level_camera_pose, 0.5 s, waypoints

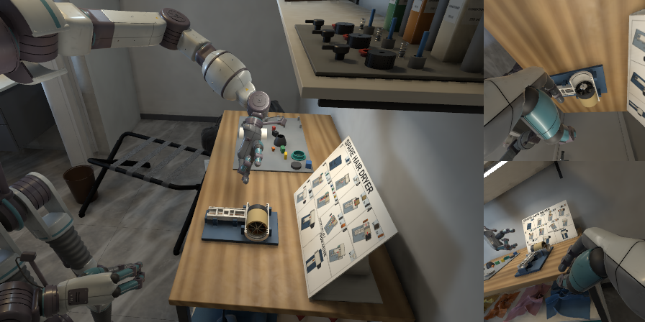R -272 661 481, 40 50 77, 92 -25 -32, 6, tips 22 45 153, 30 71 155, 6 71 154. L 41 562 784, 2 11 -99, 42 -90 -9, 40, tips 21 -17 153, 21 -99 155, 9 -54 93. Base. Camera 728, 1 56 83, 100 -2 0
R432665370540550577592475468006t500500500i500500500m500500500 L510640446502511401542410491040t500500500i500500500m500500500 B500500500

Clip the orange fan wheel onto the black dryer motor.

Rt500501499 L511640450509507401546411498040
